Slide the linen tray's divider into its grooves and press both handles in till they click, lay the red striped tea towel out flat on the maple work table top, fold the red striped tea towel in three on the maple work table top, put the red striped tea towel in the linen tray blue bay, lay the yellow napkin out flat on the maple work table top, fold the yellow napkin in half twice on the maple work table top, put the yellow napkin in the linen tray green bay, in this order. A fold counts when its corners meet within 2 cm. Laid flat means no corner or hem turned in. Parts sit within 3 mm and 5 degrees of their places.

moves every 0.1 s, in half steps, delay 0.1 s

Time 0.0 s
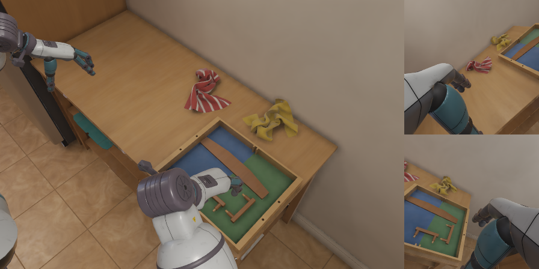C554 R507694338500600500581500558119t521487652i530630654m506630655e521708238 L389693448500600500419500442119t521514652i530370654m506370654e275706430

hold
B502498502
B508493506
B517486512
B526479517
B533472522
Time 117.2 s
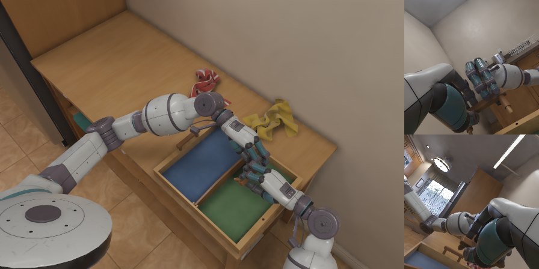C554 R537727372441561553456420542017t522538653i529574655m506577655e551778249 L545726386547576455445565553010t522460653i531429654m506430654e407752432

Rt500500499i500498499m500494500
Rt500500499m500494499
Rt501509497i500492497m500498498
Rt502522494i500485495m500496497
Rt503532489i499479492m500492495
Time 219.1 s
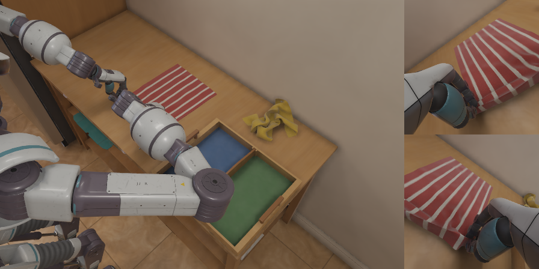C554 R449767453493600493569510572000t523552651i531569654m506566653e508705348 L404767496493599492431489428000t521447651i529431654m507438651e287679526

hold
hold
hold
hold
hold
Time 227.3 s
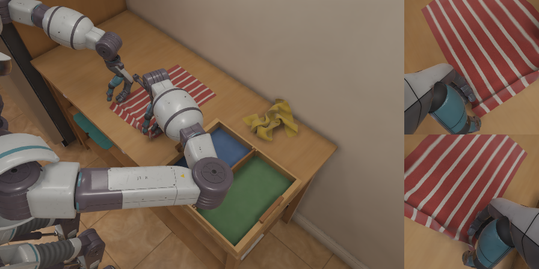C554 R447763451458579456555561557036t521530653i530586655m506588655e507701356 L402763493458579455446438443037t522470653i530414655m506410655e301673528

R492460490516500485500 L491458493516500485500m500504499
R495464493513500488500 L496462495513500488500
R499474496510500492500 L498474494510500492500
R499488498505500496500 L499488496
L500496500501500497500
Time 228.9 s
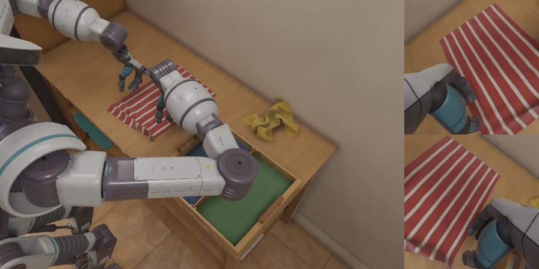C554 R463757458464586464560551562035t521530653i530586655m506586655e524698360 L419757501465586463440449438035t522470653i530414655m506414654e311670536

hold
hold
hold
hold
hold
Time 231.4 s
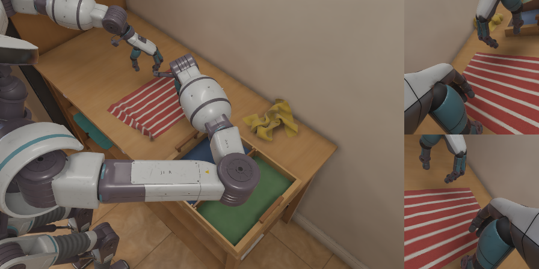C554 R480748482495599489506511599055t521520653i530596655m506595655e524695355 L436748523489599495401489490055t521480653i530405655m506404654e304672534

R527498535516470496500 L533498534505530485500
R528508536512468497500 L537508533502532488500e526510507
R531518539508466499500 L543520532501532493500
R530526544505466502500 L549526532500534496500
R533526545503466503500e491510538 L549530532499534496500
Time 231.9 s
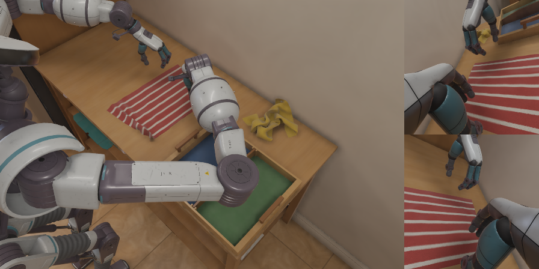C554 R487749491500600500479500598055t521520653i530596655m506595655e524698356 L445749532500600500401500517055t521480653i530405655m506404654e309675535

R530532542503466501500 L549532532499536496500
R531532539503466501500 L549532532499536498500
R529536540503464501500 L551532531499536498500
R532534543502464499500 L551530531499534498500
R532532543502466499500 L549532532501534497500
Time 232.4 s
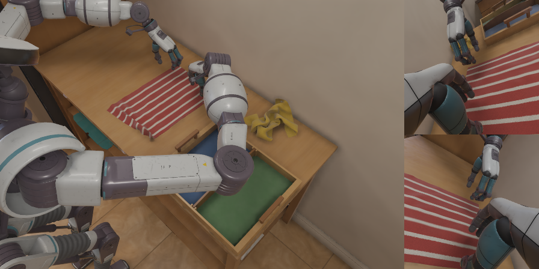C554 R496757503498600502448497585055t521520653i530596655m506595655e520704371 L459757540502600498413503549055t521480653i530405655m506404654e331687537

R528530538502468499500 L547530531501532497500e586528494
R523530530503472501500 L539530527501528497500
R516530524502478499500 L532530520500522500500
R510530513500488500500e488508529 L518532512
R503530507499494498500 L509530505502504499500
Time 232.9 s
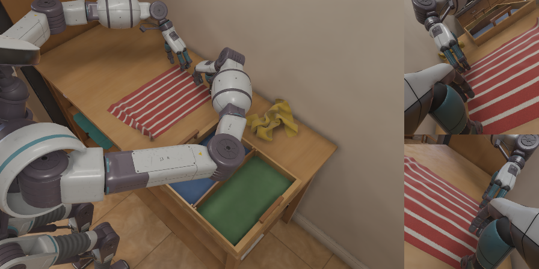C554 R502765511496600503429495570055t521520653i530596655m506595655e515709383 L470765547503600496427505568055t521480653i530405655m506404654e349694534

R503524501 L499524503
R498514501 L500514500
R499508498 L501506502501500502500
hold
L500500500500500500500
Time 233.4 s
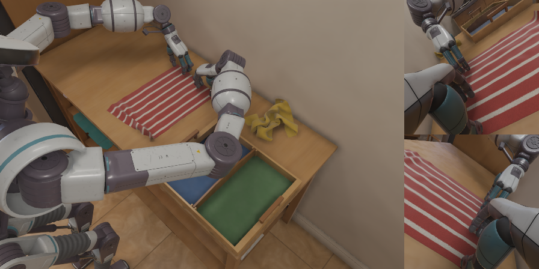C554 R502770511497600503428496569055t521520653i530596655m506595655e514710384 L470770547503600497428504569055t521480653i530405655m506404654e349696534

hold
hold
hold
R501502502 L500504500
R501506502 L502506499
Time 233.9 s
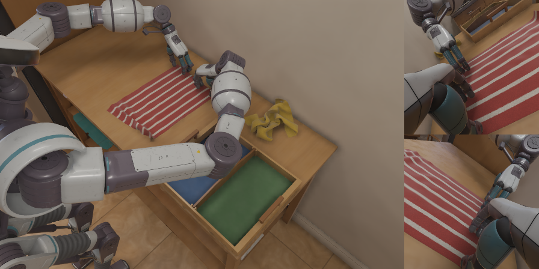C554 R502770511497600503428496569055t521520653i530596655m506595655e514710384 L470770547503600497428504569055t521480653i530405655m506404654e349696534

R501510502 L502510499
R501512502 L503512501
R503510501 L500512500
R503508503 L503506501
R505504507 L503504503
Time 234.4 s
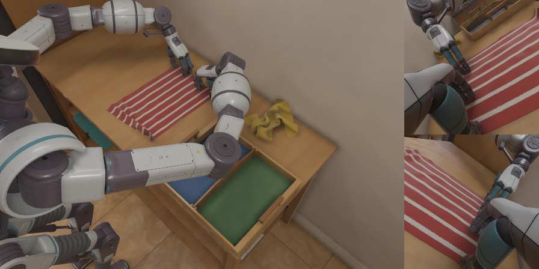C554 R502772512497600503428496569055t521520653i530596655m506595655e514712384 L470772548503600497428504569055t521480653i530405655m506404654e350697534

R509504512 L507504506
R513504516 L509504512e514496499
R516504517 L512504514
R518504519 L513504516
R518504519t498500500 L512504514
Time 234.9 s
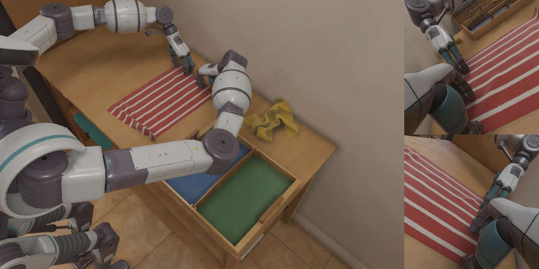C554 R504772515497600502428496569055t523520653i530596655m506595655e512711388 L472772550503600497428504569055t522480653i530405655m506404654e353696533

R518504519 L512504513t499500500
R519504516 L512504514
R517506517t498500500 L514504514t498500500
R516506517e493494520 L513504512
R514506514 L510504509
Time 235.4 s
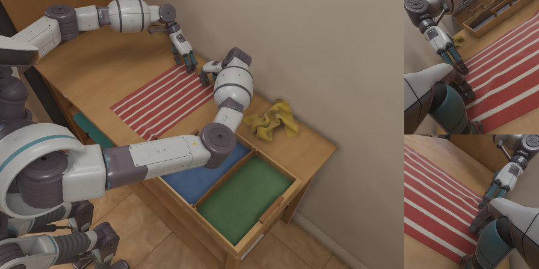C554 R509772519497600502428496569055t522520653i530596655m506595655e510710394 L475772553503600497428504569055t521480653i530405655m506404654e358697532

R510506509t497500500 L506504509
Rt497499500
R503504503 L503504501
hold
Rt497499500
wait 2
R503500501t498499500 L501500502
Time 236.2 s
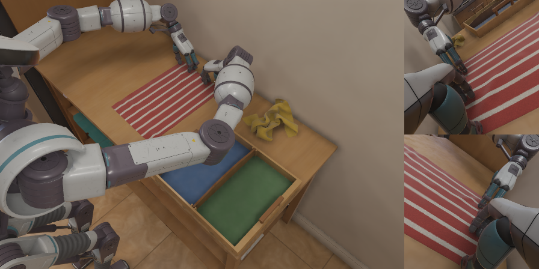C554 R510772520497600502428496569055t521521653i530596655m506595655e509710396 L476772554503600497428504569055t521480653i530405655m506404654e360697531

R503496501 L501496502
R505486502 L501488502
R504478500t501500500 L499478503t501500500
R506468500t502500500 L498470505e499480503
R506468498 L499466507
R509466501 L499464509
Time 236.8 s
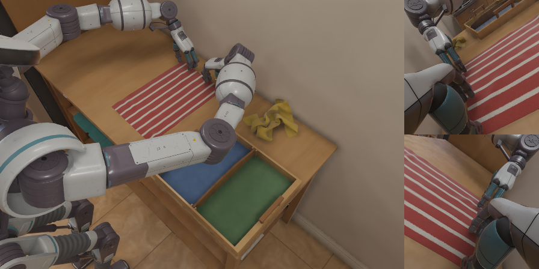C554 R511768520497600503428496569055t520520653i530596655m506595655e510708395 L476768554503600497428504569055t521480653i530405655m506404654e359696532

R508472499 L499470507
R509476501 L499476507
R506482500 L500484506
R502492499 L500492504
hold
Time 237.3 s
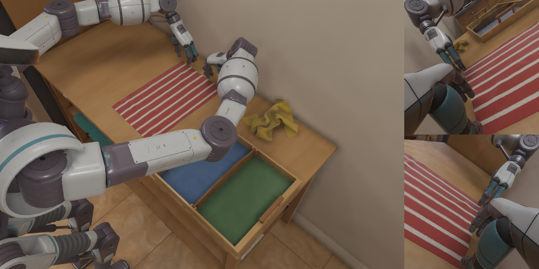C554 R513761520497600503428496569055t521520653i530596655m506595655e511705395 L476761556503600497428504569055t521480653i530405655m506404654e359692532

hold
L500500500
hold
R500502500 L500502500
R500508500 L500508500
R499518503 L502516499
R497528503 L503526501
